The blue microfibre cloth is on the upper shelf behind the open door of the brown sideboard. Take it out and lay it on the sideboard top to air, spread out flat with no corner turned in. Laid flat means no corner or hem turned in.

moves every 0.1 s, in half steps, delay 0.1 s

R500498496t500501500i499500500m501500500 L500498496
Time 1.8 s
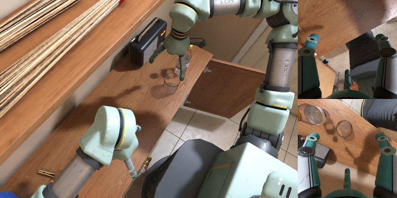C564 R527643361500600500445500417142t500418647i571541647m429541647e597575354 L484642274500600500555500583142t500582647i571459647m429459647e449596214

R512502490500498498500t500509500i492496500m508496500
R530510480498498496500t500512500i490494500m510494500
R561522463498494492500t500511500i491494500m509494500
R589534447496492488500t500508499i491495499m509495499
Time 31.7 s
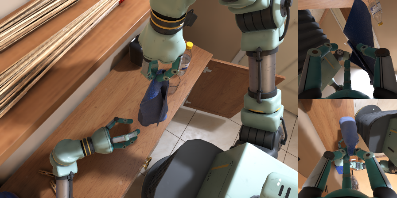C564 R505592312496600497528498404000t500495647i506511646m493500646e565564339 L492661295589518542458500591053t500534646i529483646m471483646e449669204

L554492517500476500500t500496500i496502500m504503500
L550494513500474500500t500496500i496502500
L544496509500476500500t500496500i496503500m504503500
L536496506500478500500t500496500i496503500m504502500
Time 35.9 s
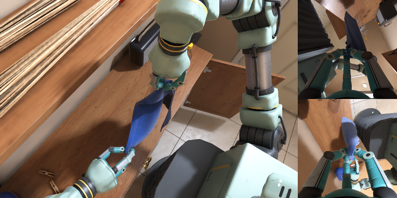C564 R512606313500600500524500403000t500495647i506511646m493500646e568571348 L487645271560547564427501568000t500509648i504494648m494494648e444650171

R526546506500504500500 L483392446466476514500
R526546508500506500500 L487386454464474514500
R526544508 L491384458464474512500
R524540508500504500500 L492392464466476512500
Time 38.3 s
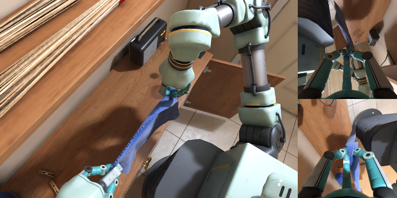C564 R519620315500600500520500402000t500495647i506511646m493500646e572582357 L481612256536577553411511543000t500509648i504494648m494494648e444610172

hold
hold
hold
hold
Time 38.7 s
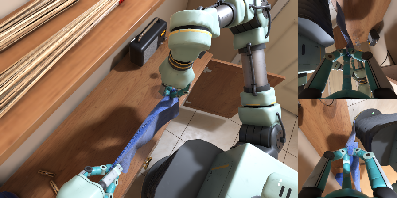C564 R519620315500600500520500402000t500495647i506511646m493500646e572582357 L481612256536577553411511543000t500509648i504494648m494494648e444610172

hold
hold
hold
hold
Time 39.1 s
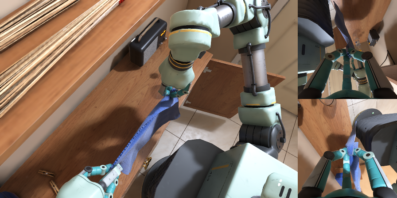C564 R519620315500600500520500402000t500495647i506511646m493500646e572582357 L481612256536577553411511543000t500509648i504494648m494494648e444610172

hold
hold
hold
hold
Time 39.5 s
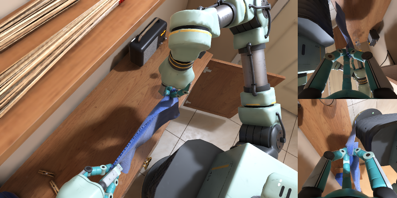C564 R519620315500600500520500402000t500495647i506511646m493500646e572582357 L481612256536577553411511543000t500509648i504494648m494494648e444610172

hold
hold
hold
hold
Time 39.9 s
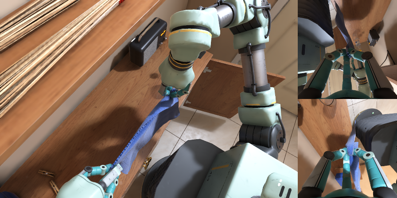C564 R519620315500600500520500402000t500495647i506511646m493500646e572582357 L481612256536577553411511543000t500509648i504494648m494494648e444610172

hold
hold
hold
hold
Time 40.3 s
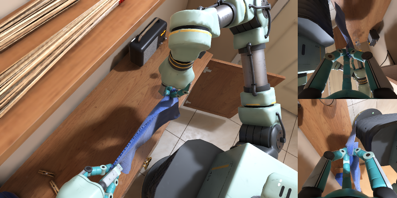C564 R519620315500600500520500402000t500495647i506511646m493500646e572582357 L481612256536577553411511543000t500509648i504494648m494494648e444610172

hold
hold
hold
hold
